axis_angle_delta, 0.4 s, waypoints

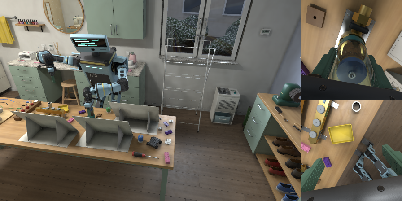R 407 -288 324, 0 -1 -100, -71 -70 0, 110. L 531 136 106, 0 0 -100, 97 22 0, 56. Base. Camera 1709 948 1057, -84 -19 -52, -24 97 3

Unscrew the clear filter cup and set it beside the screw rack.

right position: 0.0 0.0 0.0
left position: 0.0 -0.1 0.3; rotation: 0.00 -0.01 1.00 0.4; gripper: 7.4
base: 0.0 0.0 0.0
